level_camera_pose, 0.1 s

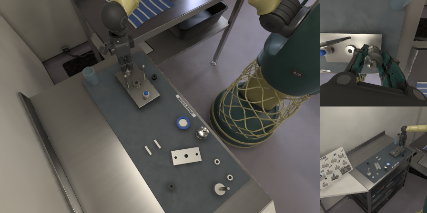R -139 649 511, 0 100 0, -34 0 94, 38. Camera 755, 1 90 43, 100 -2 0
R465662378500600500466500594038

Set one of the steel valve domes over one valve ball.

R465665378500600500466500594028
